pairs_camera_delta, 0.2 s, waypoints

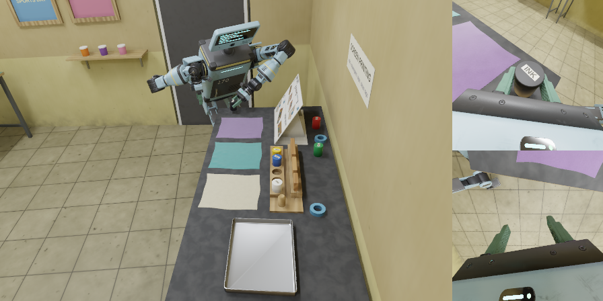R -172 -329 2124, 9 81 58, 25 55 -80, 76. L 43 -318 2249, -76 65 5, -40 -51 76, 48. Base. Camera 1112, -9 -81 -58

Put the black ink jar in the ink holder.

R: position x=+0 y=+0 z=+0 | L: position x=-7 y=+8 z=+2 rotation rx=+0.0 ry=+0.0 rz=-0.2 grip=-10 | base forward=+0 left=+0 turn_left=+0.0
